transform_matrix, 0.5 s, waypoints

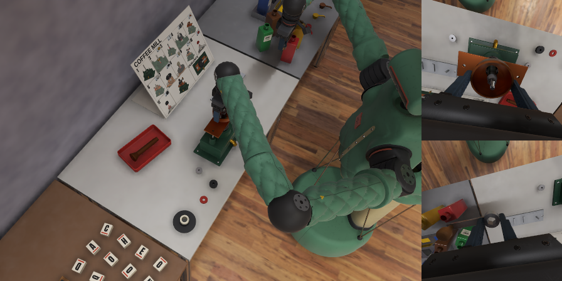R 509 -303 241, 0 0 -100, 38 93 0, 34. L 717 67 216, 0 0 -100, 38 92 0, 85. Camera 691 897 1384, 4 -51 -86, -99 -15 4
right matrix: -0.927 0.375 -0.001 0.509 0.375 0.927 0.001 -0.303 0.001 0.001 -1.000 0.241; gripper: 0.034
left matrix: -0.925 0.380 -0.002 0.717 0.380 0.925 0.001 0.067 0.002 0.001 -1.000 0.216; gripper: 0.085

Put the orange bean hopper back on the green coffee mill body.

right matrix: -0.927 0.375 -0.001 0.509 0.375 0.927 0.000 -0.303 0.001 -0.001 -1.000 0.242; gripper: 0.000
left matrix: -0.925 0.380 -0.002 0.717 0.380 0.925 0.001 0.067 0.002 0.000 -1.000 0.202; gripper: 0.074
